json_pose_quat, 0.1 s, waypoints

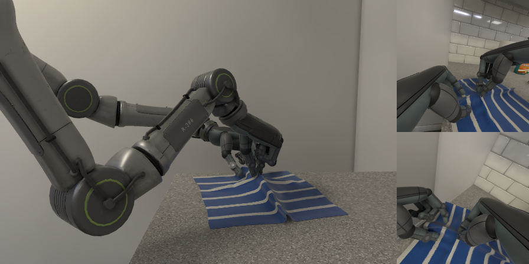R 668 -255 45, 11 19 -98, 85 -53 0, 0, tips 18 46 149, 21 60 149, 8 54 74, -12 51 67, -26 49 61. L 693 -198 29, -32 -67 -67, -79 58 -21, 16, tips 18 -32 148, 18 -80 150, 7 -52 88, -12 -48 79, -25 -46 71. Camera 68 -789 309, 61 77 -20, 78 -63 -5
{"right": {"position": [0.668, -0.255, 0.045], "rotation": [0.054, -0.868, -0.484, -0.096], "gripper": 0.000, "thumb": [0.018, 0.046, 0.149], "index": [0.021, 0.060, 0.149], "middle": [0.008, 0.054, 0.074], "ring": [-0.012, 0.051, 0.067], "little": [-0.026, 0.049, 0.061]}, "left": {"position": [0.693, -0.198, 0.029], "rotation": [0.308, 0.374, -0.834, 0.265], "gripper": 0.016, "thumb": [0.018, -0.032, 0.148], "index": [0.018, -0.080, 0.150], "middle": [0.007, -0.052, 0.088], "ring": [-0.012, -0.048, 0.079], "little": [-0.025, -0.046, 0.071]}}

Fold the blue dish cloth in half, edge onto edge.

{"right": {"position": [0.668, -0.255, 0.046], "rotation": [0.053, -0.870, -0.483, -0.089], "thumb": [0.020, 0.074, 0.138], "index": [0.025, 0.033, 0.137], "ring": [-0.012, 0.051, 0.066], "little": [-0.026, 0.049, 0.060]}, "left": {"rotation": [0.308, 0.375, -0.833, 0.264], "gripper": 0.011, "thumb": [0.018, -0.038, 0.148], "index": [0.018, -0.075, 0.150], "middle": [0.007, -0.052, 0.089]}}
